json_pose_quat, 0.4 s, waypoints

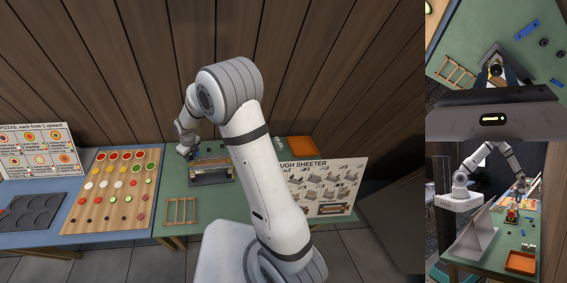R 428 364 148, 0 0 -100, 91 -42 0, 36. Base. Camera -1 166 810, 64 13 -76, 20 -98 0
{"arm": {"position": [0.428, 0.364, 0.148], "rotation": [0.001, -0.844, -0.536, 0.000], "gripper": 0.036}, "base": [0.000, 0.000, 0.000]}

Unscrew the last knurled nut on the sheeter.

{"arm": {"rotation": [0.001, -0.712, -0.702, 0.000], "gripper": 0.000}}
